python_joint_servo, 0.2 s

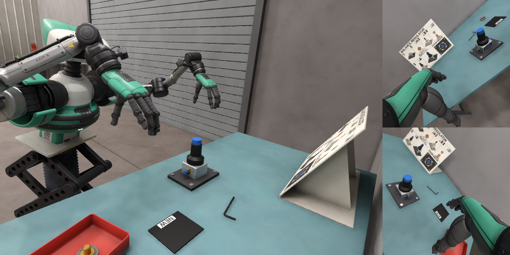R joints 117 65 -71 102 79 -89 36, 561 -290 223, 1 0 -100, 100 0 1, 96, tips 15 -12 123, 21 105 124, 4 106 126, -13 107 121, -28 101 104. L joints 98 49 -51 90 79 -87 8, 610 220 193, 0 0 -100, -88 47 0, 96, tips 15 12 123, 21 -103 125, 4 -106 125, -13 -107 122, -28 -103 103. Torso joints 155. Camera 849 -761 399, -27 91 -31, 95 31 7
right.servo_j([2.043, 1.131, -1.241, 1.785, 1.385, -1.552, 0.628])
right.gripper.move(0.096)
right.move_thumb(0.015, -0.012, 0.123)
right.move_index(0.021, 0.105, 0.124)
right.move_middle(0.004, 0.106, 0.126)
right.move_ring(-0.013, 0.107, 0.121)
right.move_little(-0.028, 0.101, 0.104)
left.servo_j([1.706, 0.855, -0.894, 1.565, 1.377, -1.523, 0.142])
left.gripper.move(0.096)
left.move_thumb(0.015, 0.012, 0.123)
left.move_index(0.021, -0.103, 0.125)
left.move_middle(0.004, -0.106, 0.125)
left.move_ring(-0.013, -0.107, 0.122)
left.move_little(-0.028, -0.103, 0.103)
torso.move(0.155)

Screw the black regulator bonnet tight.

finish()
